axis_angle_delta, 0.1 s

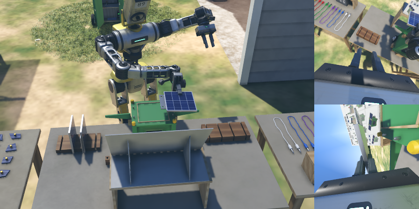R 655 -55 322, 91 -42 -5, -8 -5 -100, 10. L 433 297 413, 70 -12 -71, -17 -99 0, 30. Base. Camera 1822 -864 1334, -69 40 -61, 50 87 0

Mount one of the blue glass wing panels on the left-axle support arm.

right position: 0.1 4.1 -2.9; rotation: 0.27 -0.96 0.00 3.0; gripper: 0.0
left position: 0.0 0.0 0.0; rotation: -0.67 -0.42 -0.61 0.1
base: 0.0 0.0 0.0
